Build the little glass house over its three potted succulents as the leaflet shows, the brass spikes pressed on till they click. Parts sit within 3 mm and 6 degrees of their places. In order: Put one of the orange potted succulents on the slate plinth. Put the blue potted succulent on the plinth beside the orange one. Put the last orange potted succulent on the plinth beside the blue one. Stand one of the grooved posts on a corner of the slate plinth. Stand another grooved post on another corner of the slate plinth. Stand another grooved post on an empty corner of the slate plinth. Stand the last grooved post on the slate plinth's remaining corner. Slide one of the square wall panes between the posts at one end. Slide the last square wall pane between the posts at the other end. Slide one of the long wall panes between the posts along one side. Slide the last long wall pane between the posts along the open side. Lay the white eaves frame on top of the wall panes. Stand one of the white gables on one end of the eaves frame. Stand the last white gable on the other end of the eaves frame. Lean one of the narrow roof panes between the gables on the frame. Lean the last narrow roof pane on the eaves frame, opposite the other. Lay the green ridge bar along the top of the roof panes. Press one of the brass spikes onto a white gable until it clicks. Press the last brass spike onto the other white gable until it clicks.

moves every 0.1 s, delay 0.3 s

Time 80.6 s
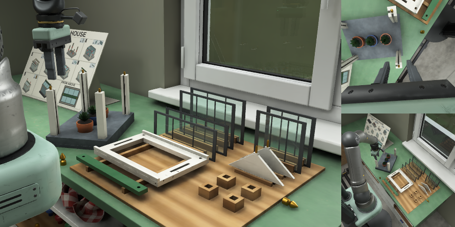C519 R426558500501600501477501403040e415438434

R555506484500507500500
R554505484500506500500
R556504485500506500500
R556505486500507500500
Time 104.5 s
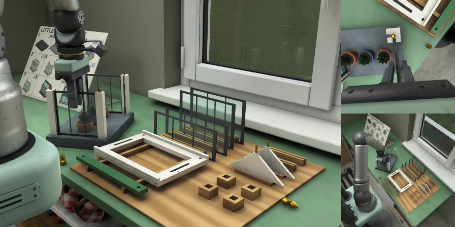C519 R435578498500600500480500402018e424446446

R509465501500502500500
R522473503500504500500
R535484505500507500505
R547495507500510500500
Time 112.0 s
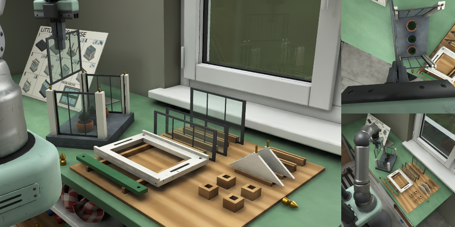C519 R422543520500600501598501480003e429442440

R500504501
R500504501
R500504500
R500505500
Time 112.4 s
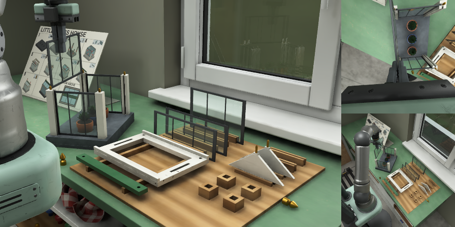C519 R422545520500600501598501480003e429443441

R500504500
hold
hold
R500510500
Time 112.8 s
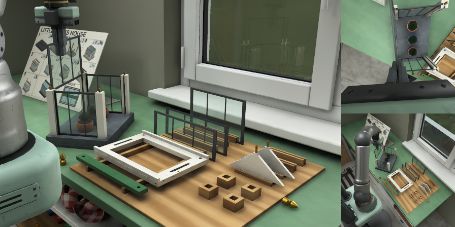C519 R422547521500600501598501480003e429443442

R500521500
R500528500
R499530499
R499531499
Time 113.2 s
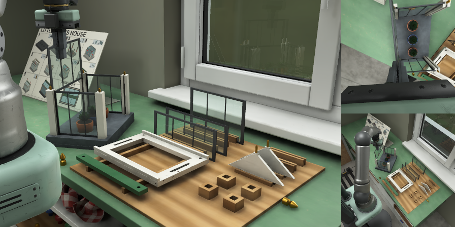C519 R422551520500600501598501480003e429444443

R500530500
R501530500
R500529500
R500523500
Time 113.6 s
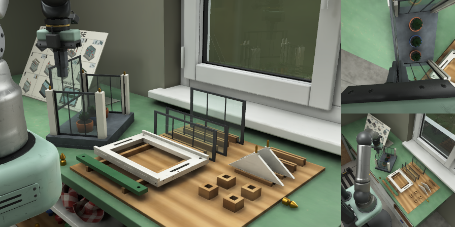C519 R421564520500600500598500480003e429449449

R500515500
R500509499
R500506500
R500504500
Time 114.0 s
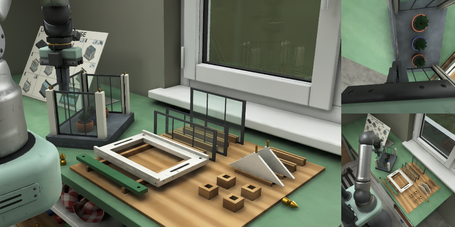C519 R422576520500600500598501480003e429455454

hold
hold
R500500500
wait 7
R500500500500500500516
hold
hold
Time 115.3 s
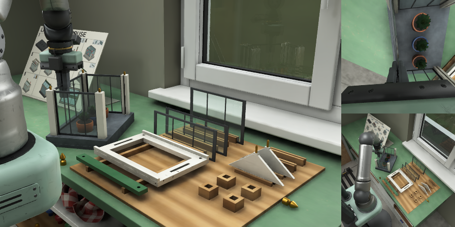C519 R422578520500600501598501480003e429456455

hold
hold
hold
R500490500
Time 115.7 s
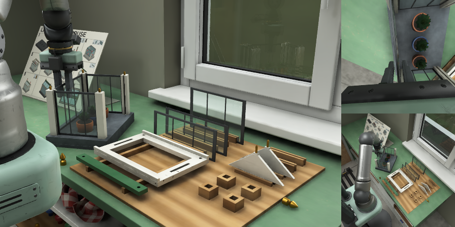C519 R422578520500600501598501480019e429456456

R501478500
R503469500500499500500
R507466499500498500500
R518470498500496500500
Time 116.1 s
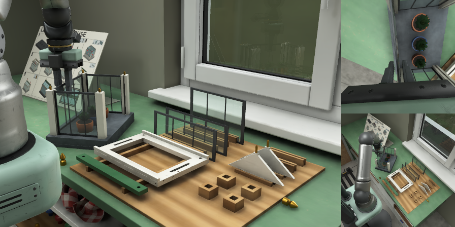C519 R422576520500600501598501480019e429455455

R530479496500493500504
R542491495499490500500
R550500494499488500500
R554504494500487500500
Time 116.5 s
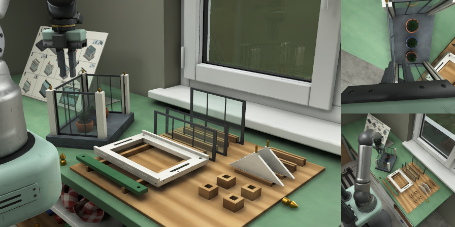C519 R426562520500600501599501483019e431448448

R556504493500486500500
R556504492500486500500
R556505493500486500500
R557505493500486500500
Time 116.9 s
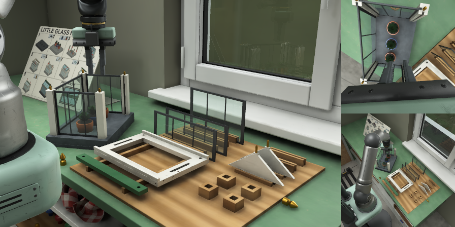C519 R447561517499600500600501501023e443448445

R557505492500486500500
R557504492500486499500
R557503493500486499504
R557504493500486500500
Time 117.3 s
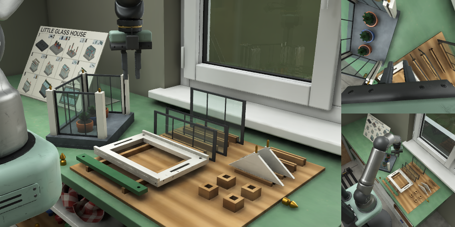C519 R475563514499600500597501525023e457450443

R558505493500487500500
R557504494500487500500
R555503494500486500500
R549503494500488500500
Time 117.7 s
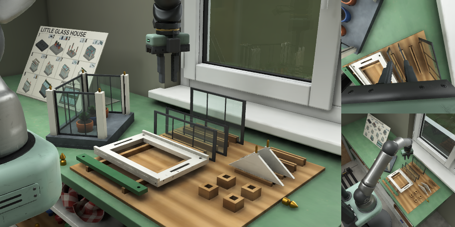C519 R497564511499600500590501543027e471456441

R541503495501490499503
R534504497501492499500
R529506496500493500500
R522510497500495500496
